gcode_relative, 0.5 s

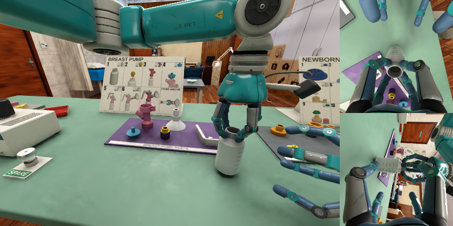R 420 -10 91, 17 97 -15, 68 0 74, 93, tips 0 -53 123, 52 0 123, 0 53 123, -52 0 123. L 435 85 105, -1 -1 -100, -72 -69 2, 28, tips 0 18 123, 22 0 123, 0 -23 123, -19 0 123. Base. Head 36 23. Camera 152 54 256, 75 53 -39, 58 -81 0

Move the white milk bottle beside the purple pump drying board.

T1 G91 G1 X-0.2 Y11.0 Z-20.0 A5.5 B2.1 C-0.6 S93.0
T2 G91 G1 X-0.2 Y-0.9 Z-10.5 A0.0 B0.0 C0.0 S12.9
